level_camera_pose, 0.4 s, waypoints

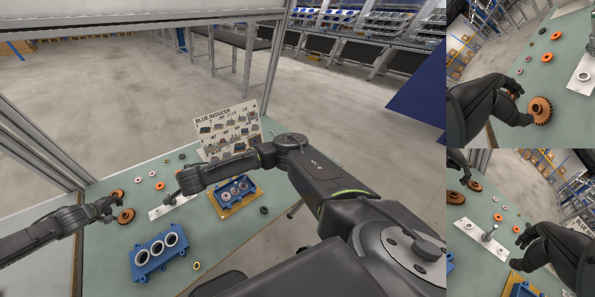R -147 522 293, 0 100 0, -53 0 85, 27, tips 13 19 105, 20 59 105, 5 59 106, -9 34 55, -18 33 50. L -432 610 241, 0 100 0, 17 0 -99, 42, tips 13 -12 105, 20 -67 105, 5 -67 105, -9 -34 55, -18 -33 50. Base. Head -20 45. Camera 1563, 0 71 70, 100 0 0
R463631323500600500447500585027t500500500i500500500m500500500r500500500l500500500 L392652310500600500517500401042t500500500i500500500m500500500r500500500l500500500 B500500500 E500500

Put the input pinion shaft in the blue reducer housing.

R462631323500600501447499585027r500501499 L391653310500600500517500401042r500499499l501500499
